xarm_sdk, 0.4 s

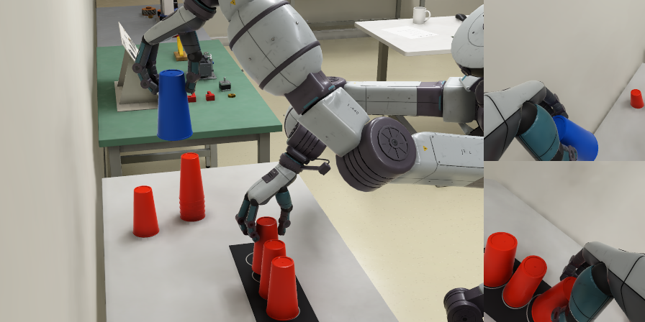R 722 146 131, 1 0 -100, 92 39 1, 50, tips 22 20 153, 30 89 155, 6 91 155. L 908 301 558, 0 0 -100, -99 14 0, 51, tips 21 -20 153, 30 -91 154, 6 -91 154. Base. Camera 657 1653 964, 7 -92 -39, -100 -7 -2
right.set_servo_cartesian([721.7, 145.6, 131.4, 179.4, 0.0, 113.0])
right.set_gripper_position(357)
right.move_thumb(21.8, 19.7, 153.1)
right.move_index(30.3, 89.3, 154.8)
right.move_middle(5.5, 91.0, 154.9)
left.set_servo_cartesian([908.5, 301.1, 557.8, 179.9, 0.0, -98.0])
left.set_gripper_position(362)
left.move_thumb(21.0, -20.3, 153.4)
left.move_index(29.8, -91.4, 154.4)
left.move_middle(5.8, -91.2, 154.3)
base.move(0.0, 0.0, 0.0)

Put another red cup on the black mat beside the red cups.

right.set_servo_cartesian([721.8, 150.6, 114.2, 179.4, 0.0, 113.0])
right.set_gripper_position(251)
right.move_thumb(21.8, 25.2, 153.2)
right.move_index(30.2, 86.3, 154.4)
right.move_middle(5.7, 87.8, 154.0)
left.set_servo_cartesian([908.5, 301.2, 558.0, 179.9, -0.1, -98.0])
left.set_gripper_position(257)
left.move_thumb(21.4, -26.1, 153.0)
left.move_index(29.7, -89.4, 154.1)
left.move_middle(5.8, -88.6, 153.6)
base.move(0.1, -0.2, 0.0)
